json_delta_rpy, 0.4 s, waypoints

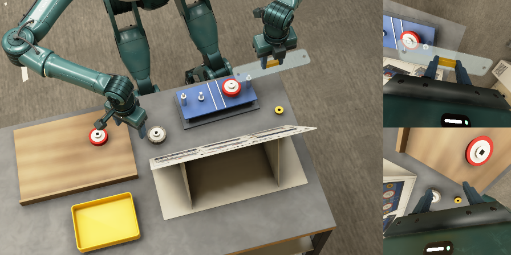R 476 -269 66, 0 0 -100, -81 -58 0, 73. L 491 169 159, 0 0 -100, 11 99 0, 39. Base. Camera 1282 -344 1533, -44 14 -88, 38 92 -4

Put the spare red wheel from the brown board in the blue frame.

{"right": {"position": {"x": -34.6, "y": -91.7, "z": 8.3}, "rotation": {"roll": 0.0, "pitch": 0.2, "yaw": 0.0}}, "left": {"position": {"x": 0.1, "y": 0.1, "z": 0.7}, "grip": 0.20}, "base": {"forward": 0.0, "left": 0.1, "turn_left": 0.0}}
